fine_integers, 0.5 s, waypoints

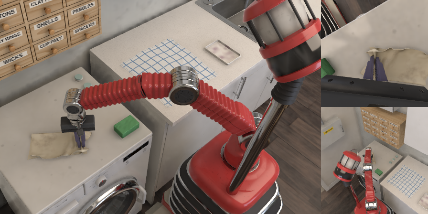R 503 506 864, -1 -1 -100, 57 82 -2, 7. Camera -255 931 2120, 42 -50 -76, -69 -72 10
50297,50616,86429,-9357,-29957,246,682

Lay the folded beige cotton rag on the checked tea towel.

50542,51037,89669,-9367,-29962,218,480
